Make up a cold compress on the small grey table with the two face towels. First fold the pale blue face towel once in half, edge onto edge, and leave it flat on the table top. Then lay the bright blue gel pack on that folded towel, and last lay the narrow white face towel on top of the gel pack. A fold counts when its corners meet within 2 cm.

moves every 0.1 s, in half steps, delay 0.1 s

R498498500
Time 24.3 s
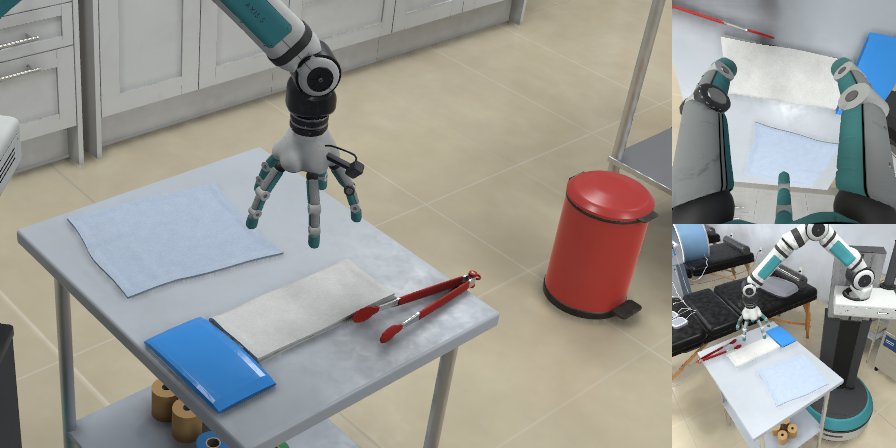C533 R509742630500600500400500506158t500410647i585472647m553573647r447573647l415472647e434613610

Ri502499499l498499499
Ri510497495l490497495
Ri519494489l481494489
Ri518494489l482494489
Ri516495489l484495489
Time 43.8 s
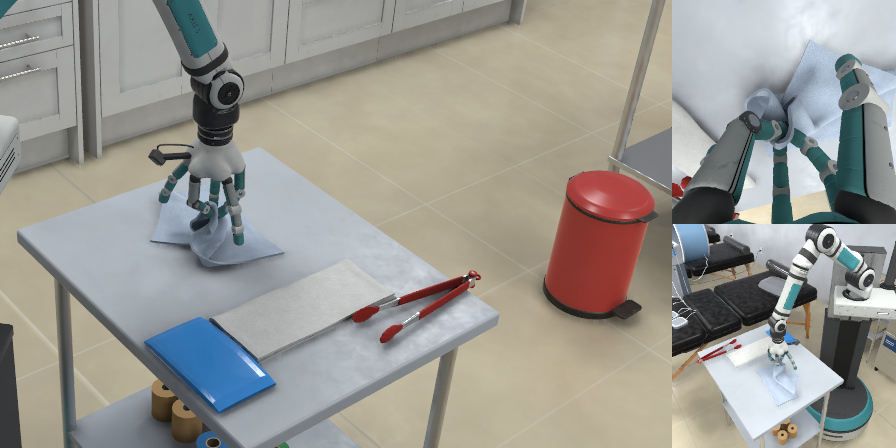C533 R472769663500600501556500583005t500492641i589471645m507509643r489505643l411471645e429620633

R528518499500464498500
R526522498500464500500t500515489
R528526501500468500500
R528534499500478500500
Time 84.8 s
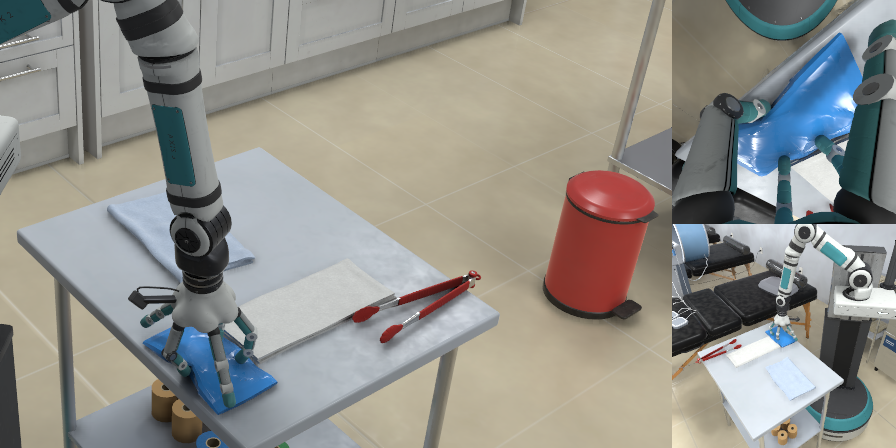C533 R476784583506600504576493565077t500461647i613464629m529541647r470542647l387463629e444623585

Rm497496500r503496500
Rt500506500r503495500
Rt500506499m498496500
Rt500506499m498496500
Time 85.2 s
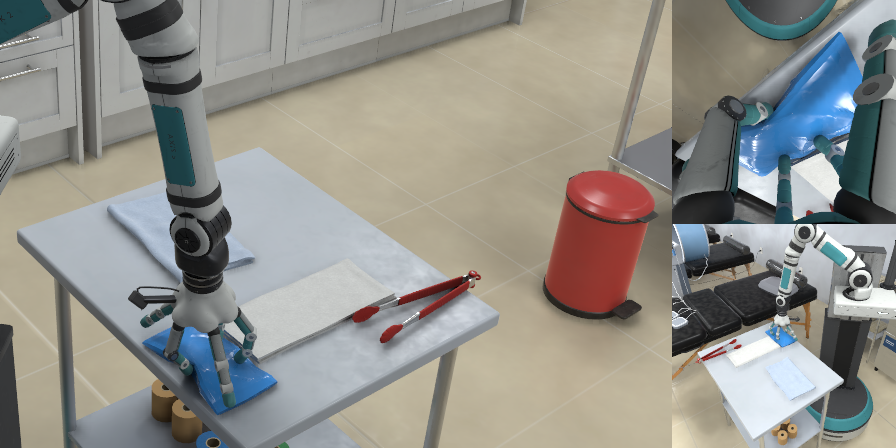C533 R476784583506600504576493565072t500466647i613464629m528539646r471540646l387463629e444623585

Rt500507499r499500500
hold
Rt500506499m497496500
Rt500507499r500499500
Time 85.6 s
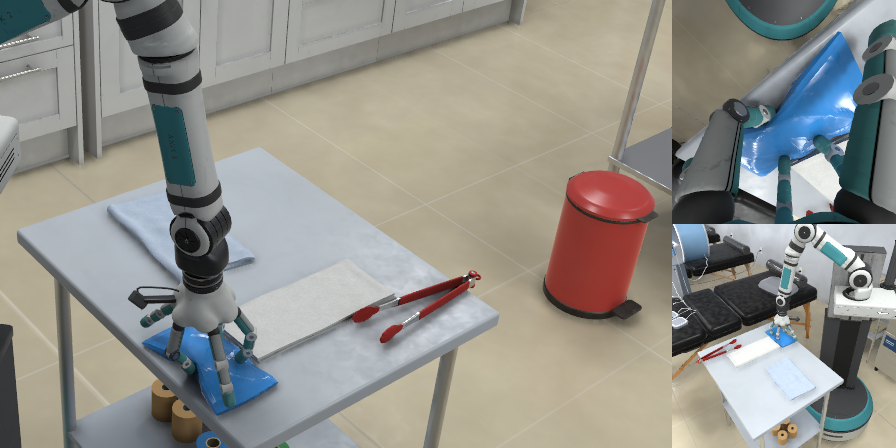C533 R476784583506600504576493565070t500470647i613464629m528539646r470543646l387463629e444623585

Rr500499500
Rt500504499m498496500
Rt500500499r500499500
Rt500500499r500499500
Rr500499500
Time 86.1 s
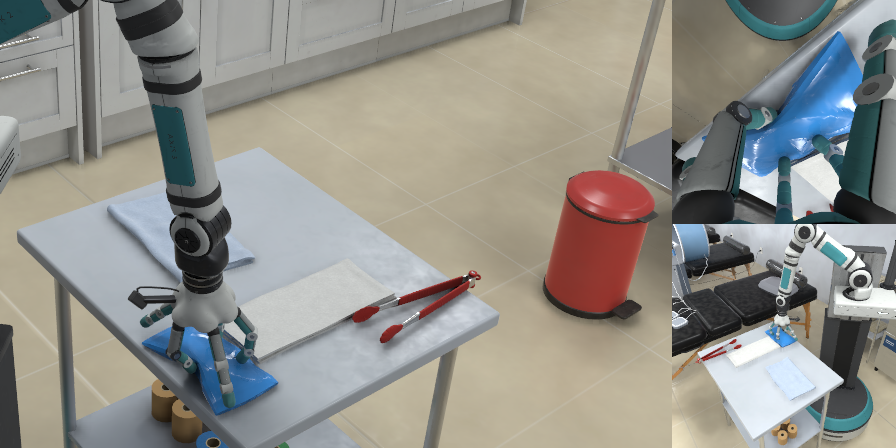C533 R476784583506600504576493565071t500471647i613464629m527538646r468545646l387463629e444623585

Rm498496500r500499500
Rt500502499r500499500
Rm500500501
Rt500513494i498501502m494492498r506490499l502501502
Rt500523488i495502505m488484495r513482497l506502505
Rt500529483i494502505m484477491r517476494
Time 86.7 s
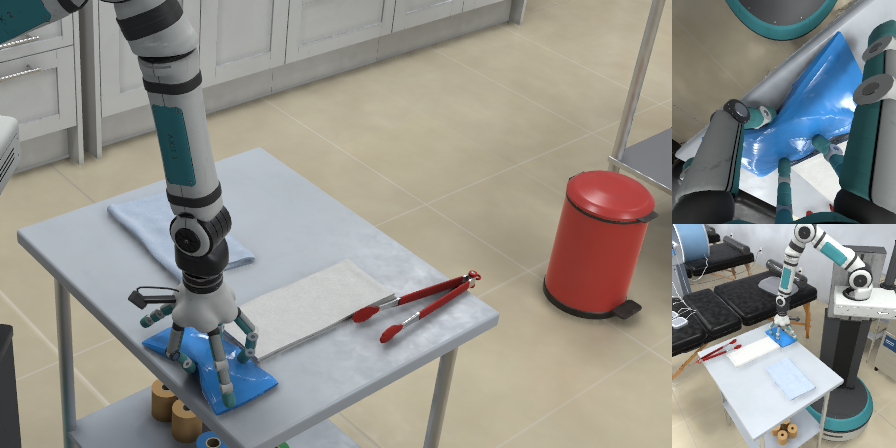C533 R476784583506600504576493565060t500478644i611464631m524534645r471541645l389464631e444624585

Rt500523486i494502505m486480492r514479494l506502505
Rt500516491i494502505m490485494r511484495l506502505
Rt500511496i494502505m493489496r507489497l506502505
Ri494502505m495492498l506502504
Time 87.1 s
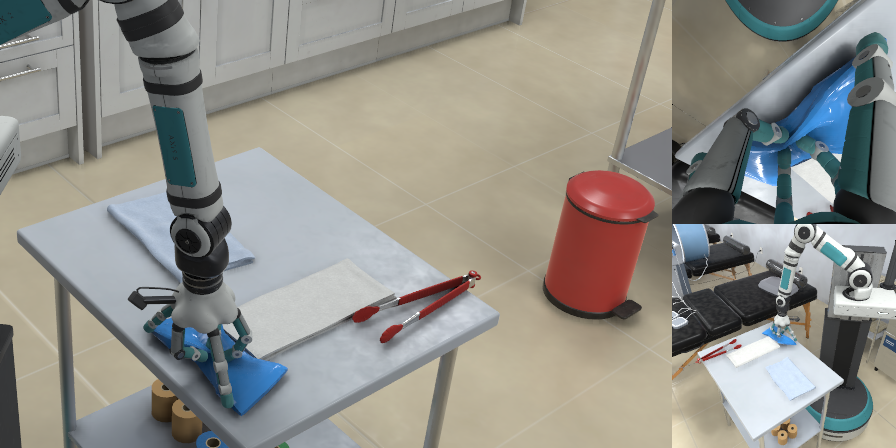C533 R476784583505600503576494565016t500499633i604466637m511516638r484522640l396466637e444624585

Rt500506500m496493499r504494499l506502504
Rt500506500m496495499r504494499l506502504
Rt500482514i512496490m508512509r493510507l487496490
Rt500485513m507510509r494508508
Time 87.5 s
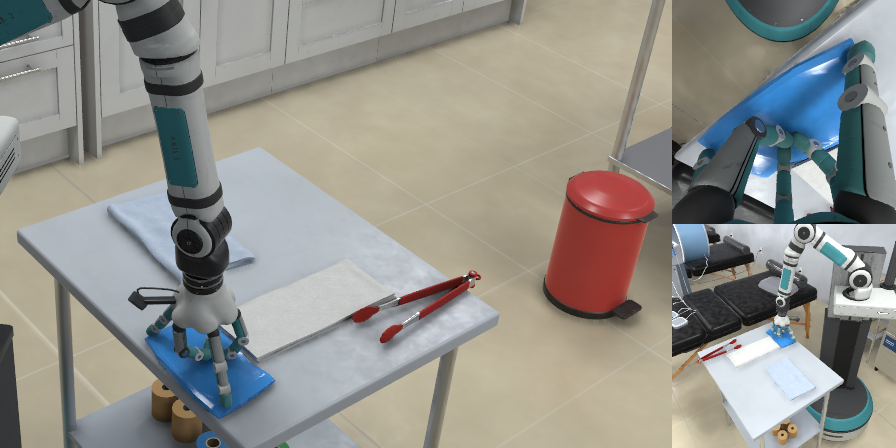C533 R476784583505600503576494565010t500502636i602467639m510512639r487518640l400467639e444624585

Rt500489511m505507508r496506507
Rt500501505m502503505
Rt500505503m500501503r502498501
R500500500500500500500t500505502m499500502r502497500
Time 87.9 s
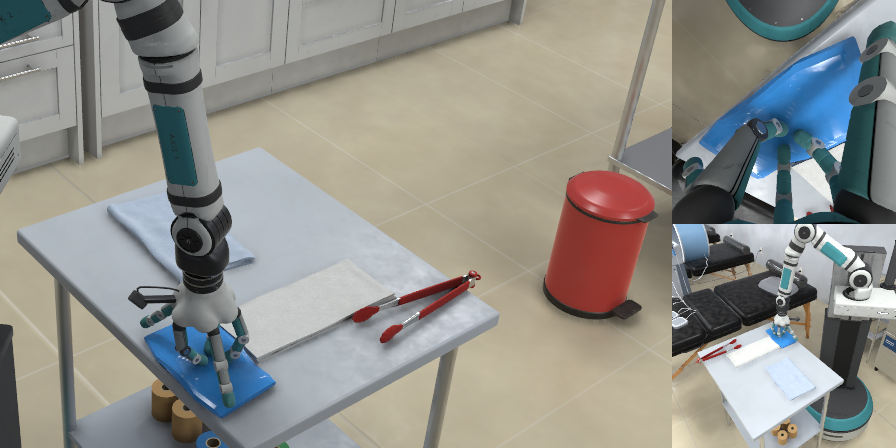C533 R476784583505600503576494565018t500497645i612464630m512515645r483523646l387464629e444624585

Rt500503502m498500502r502497501
R496504502m498499501r502497500
Rm497498501r503497500
R496504502m497497501r503496500
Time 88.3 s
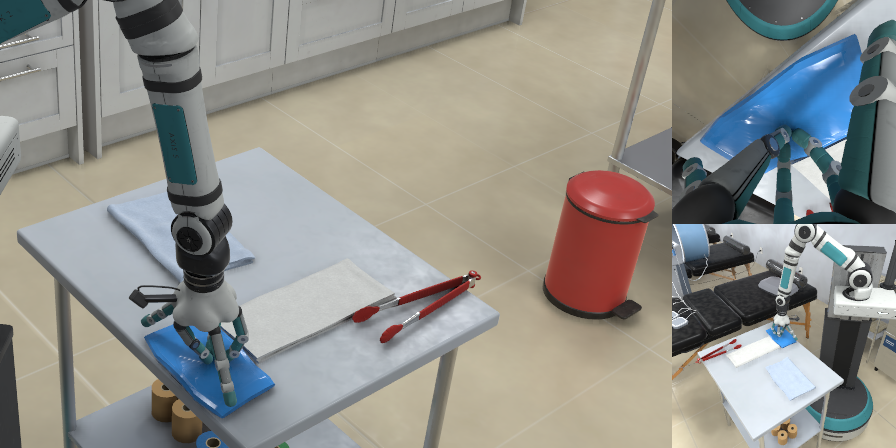C533 R476783583506600503576494565013t500502647i613464630m511513646r485521646l387464629e443623585

Rr503496500
Rm497497500r503496500
Rm496496500r503496500
Rm496496500r503495500
Rm496496500r503495500
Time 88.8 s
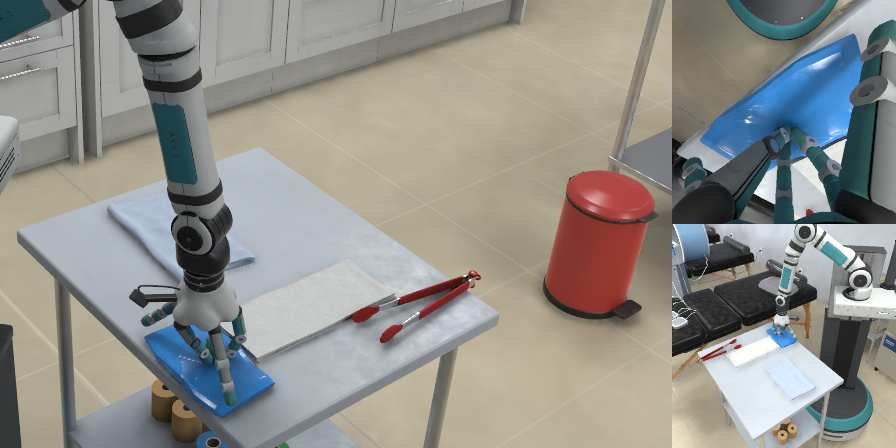C533 R476783583506600503576494565006t500500647i613464630m508510647r488517647l387464629e443623585

Rm499500500r504495500
Rr504495499
Rm499501499r505495499
Rr505494499
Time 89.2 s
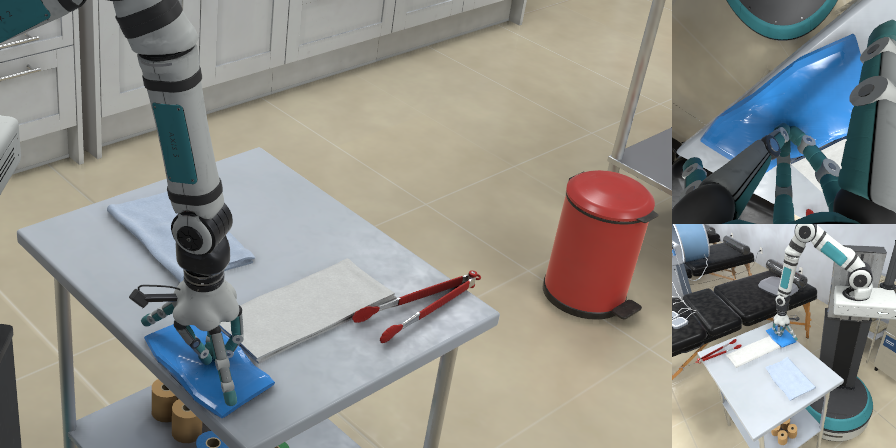C533 R476783583506600503576494565002t500500648i613464630m508509647r490513647l387464629e443623585

hold
Rr504494499
Rr505493501
Rr505493501
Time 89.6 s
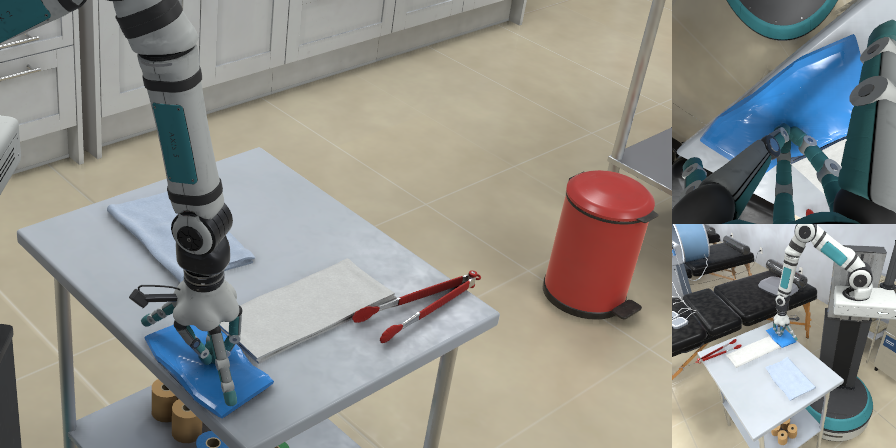C533 R476783583506600503576494565000t500500648i613464630m508509647r493509648l387464629e443623585

Rt500506497m496497498r506492498
Rt500519489i498500502m490488491r510487487l503501502
Rt500530479i495501505m485481484r515479478l505502505
Rt500533476i493502506m484479482r517477476l506502505
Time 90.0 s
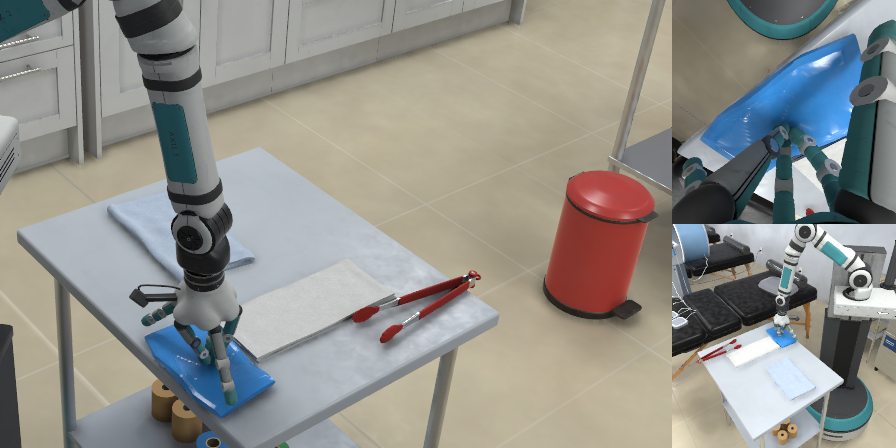C533 R477783583506600503576493565000t500500648i612464630m507508646r495508650l389464631e443623585

R494504501t500525482m487483485r513481483
R494498501t500504495i501500499m501503497r498502497l500499500
R492492501t500479503m516524502r480526500l495498496
R494490501500500502500t500454503m524535502r470539500l494498495
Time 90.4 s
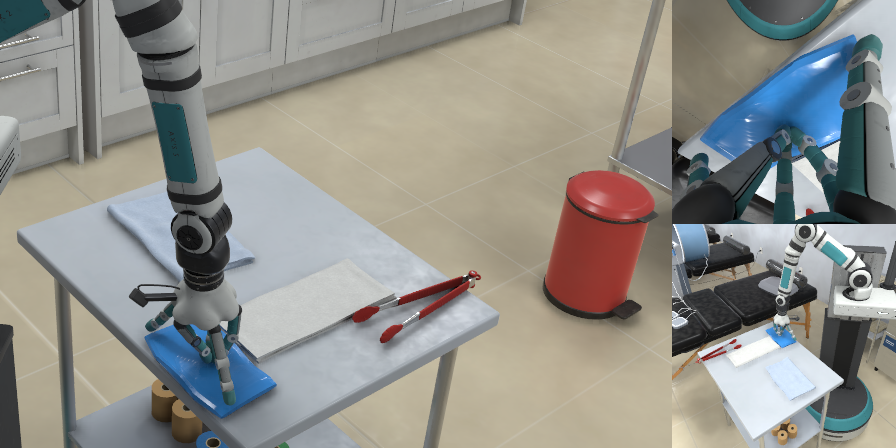C533 R476782583506600503576494565002t500501646i604466637m508510645r493511648l392465634e443622585

R496488502t500445502m522531502r472537498
R496486502500500502500t500449497m517523499r482524497
R494486499t500462493r494509497
R494484499500500502500t500474493i504499497m505507499r499502500
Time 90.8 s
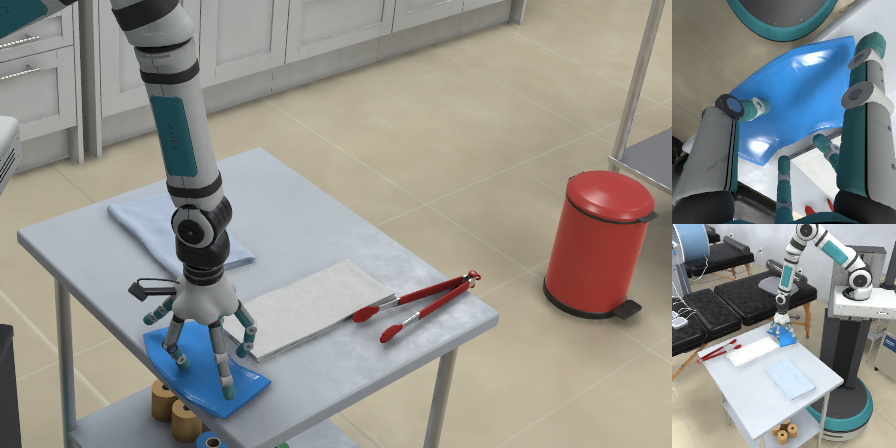C533 R476780584504600503576495565094t500447647i606466635m532543647r465548646l387463629e441620585

R496486500500500502500
R498492502i504499497
Rt500499500i504498496r500499500
Rt500503502i504499496
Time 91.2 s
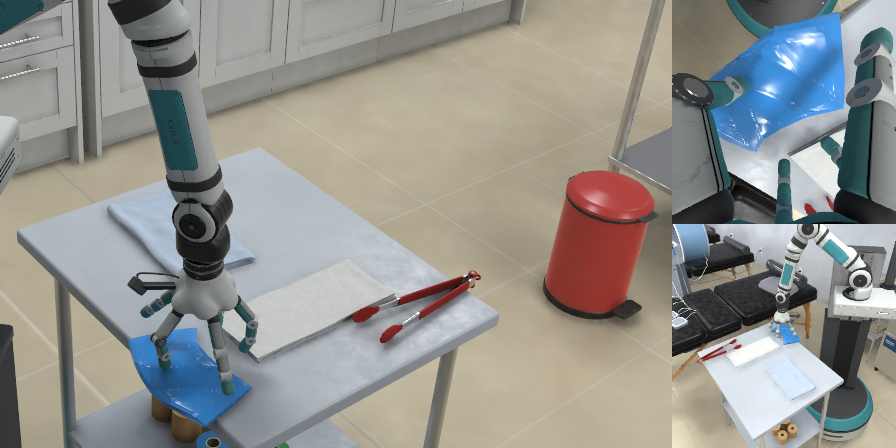C533 R475778583504600503576495565111t500428641i610465632m535547647r465548647l387463629e440619585

Rt500506503i503499497
Rt500507504i504499496
Rt500507503
Rt500506502
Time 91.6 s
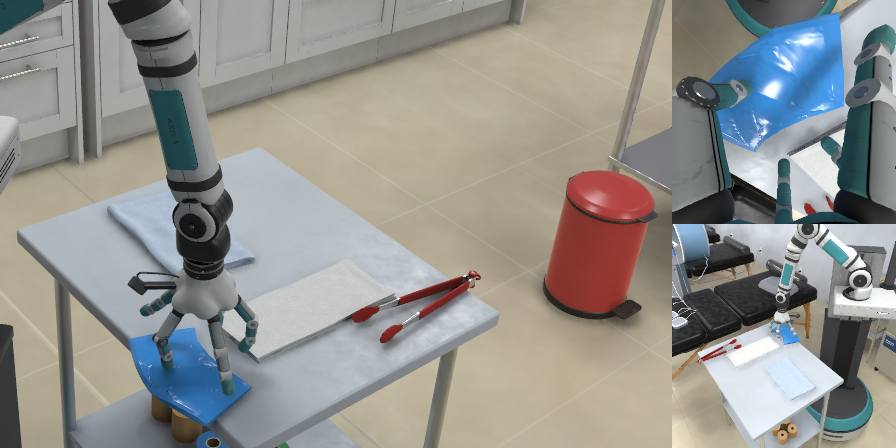C533 R475778584504600503576495565106t500435645i610464631m535548647r465548647l387463629e440619585

Rt500505502
Rt500504501
Rt500503501
hold
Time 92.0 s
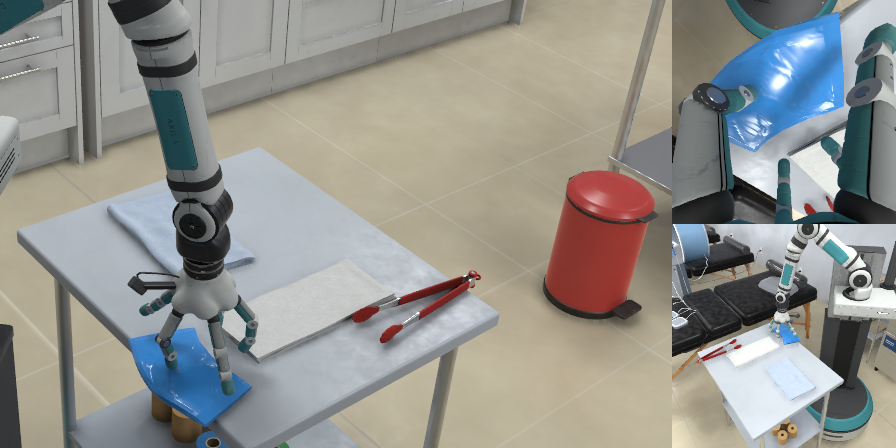C533 R475778584503600503576495565101t500442647i611464631m535548647r465548647l387463629e440619585

hold
hold
Rt500499499
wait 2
Rt500499500
Rt500499500
R502504504
R505510509t500499500
R509514511
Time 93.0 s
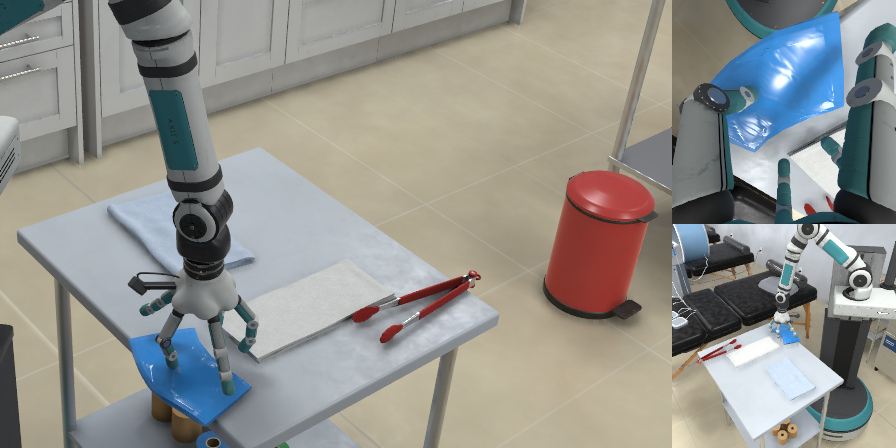C533 R476778584503600503576495565101t500442647i611464631m535548647r465548647l387463629e441620586

R513514513
R513512513
R513510515
R517506516500500498500
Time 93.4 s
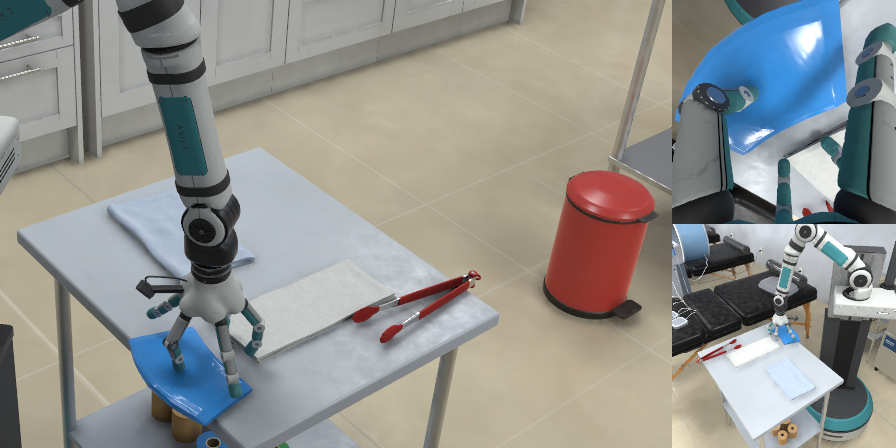C533 R479781586503600503576496565102t500440647i611464631m535548647r465548647l387463629e444623588

R516504518
R518502520
R518502520t500502500
R518502518t500503500
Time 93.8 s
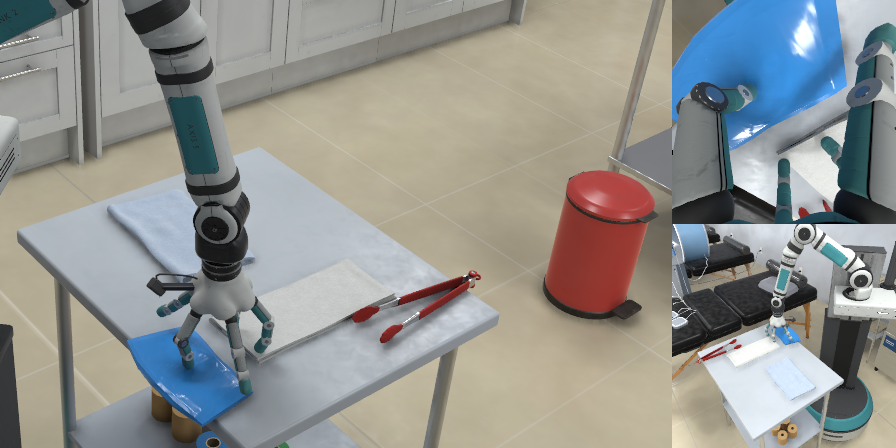C533 R483782590503600503576496565103t500439647i611464631m535548647r465548647l387463629e445624590

R519502516t500504500
R515500515
R509500511t500505500
R505502507
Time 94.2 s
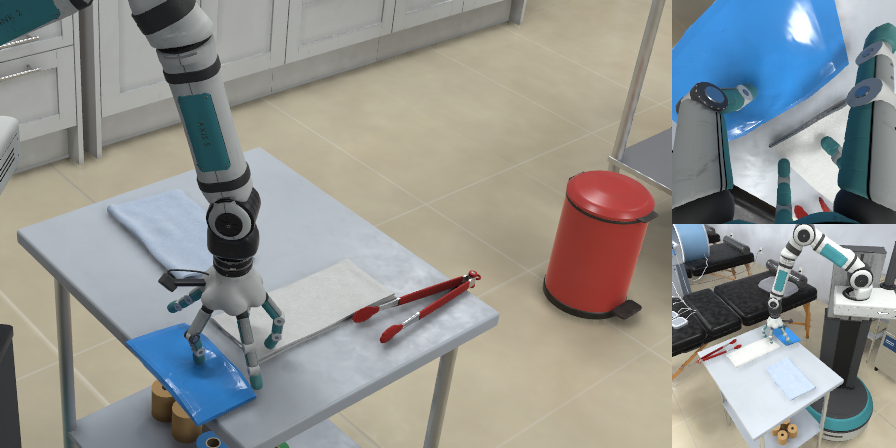C533 R486782593503600502576496565103t500439646i611464631m535548647r465548647l387463629e445625592

Rt500505500
Rt500505500
hold
hold
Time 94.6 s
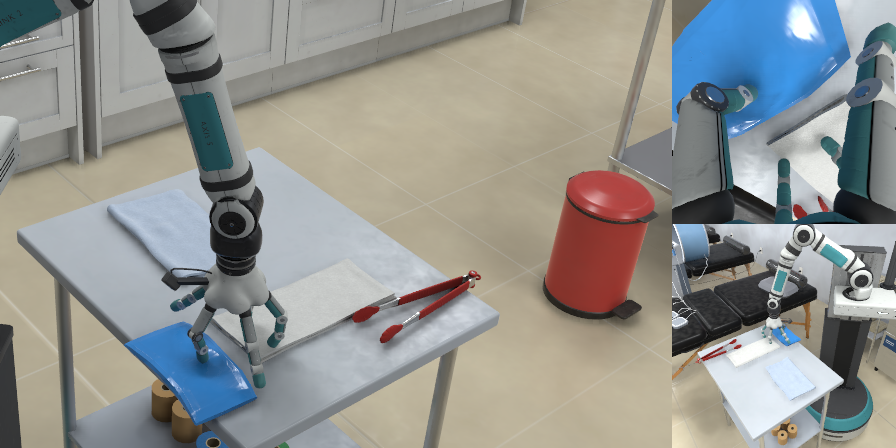C533 R486782593503600503576496565102t500441646i611464631m535548647r465548647l387463629e446625592

Rt500505500
hold
hold
Rt500504501
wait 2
R503502506502500496500
R509502511
R513502513
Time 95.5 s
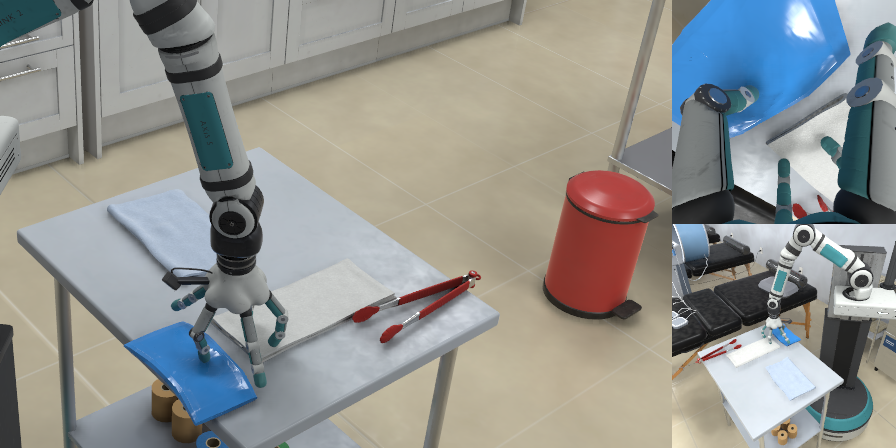C533 R487782594504600503576495565101t500441647i611464631m535548647r465548647l387463629e446625593

R515502515t500504500
R515502515
R513502515t500504499
R511502513
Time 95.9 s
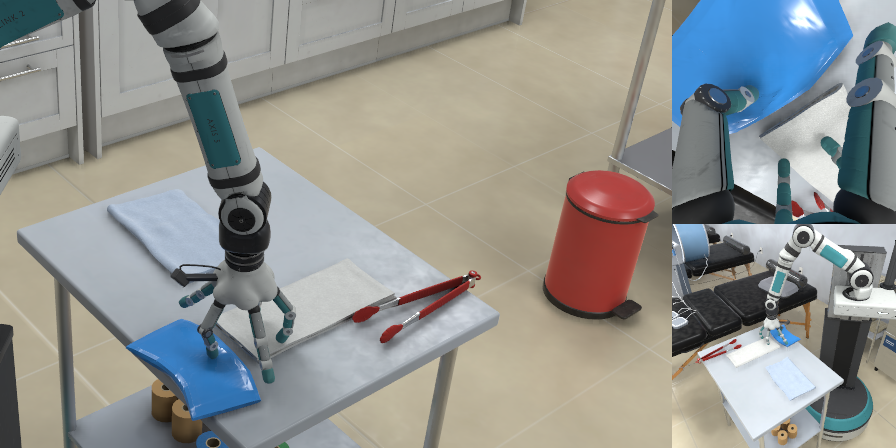C533 R490782596503600503576496565102t500441647i611464631m535548647r465548647l387463629e446626594

R511500511
R507496507
R502488502
R498476502t500503500
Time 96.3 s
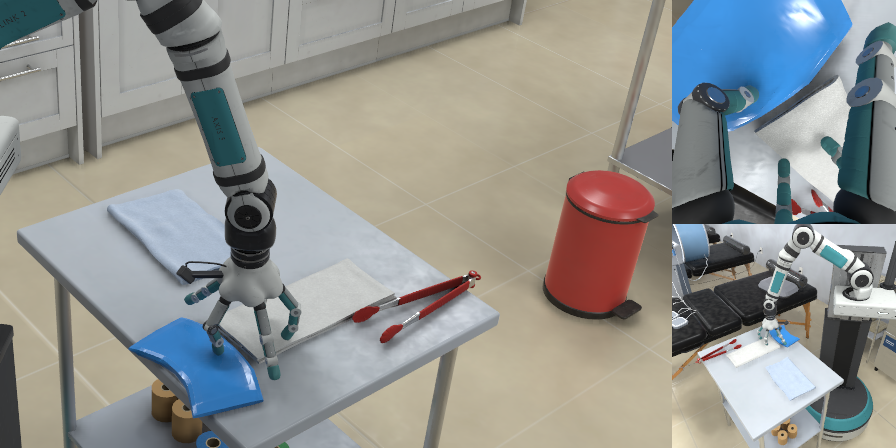C533 R492781598504600503576495565101t500442646i611464631m535548647r465548647l387463629e446626595

R496466500
R487466491502500498500
R474472479t500501500
R461484466
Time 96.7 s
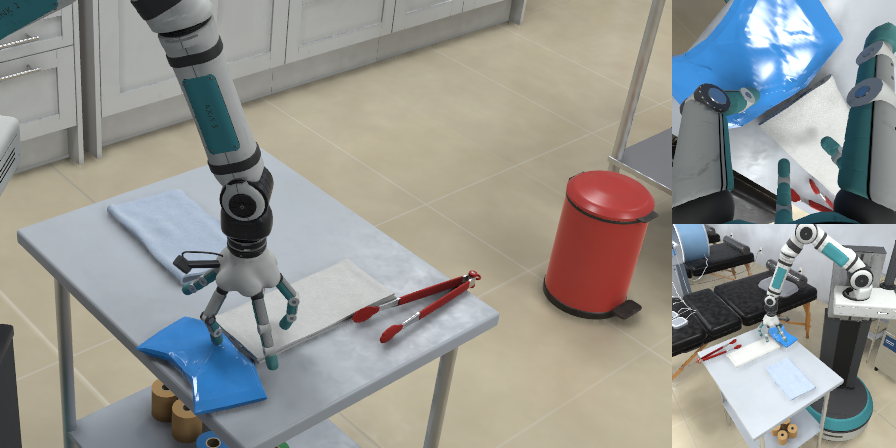C533 R489775596505600504576494565100t500443646i611464631m535548647r465548647l387463629e442620593

R450496457
R450504457t500499500
R455508462
R468508473t500498500
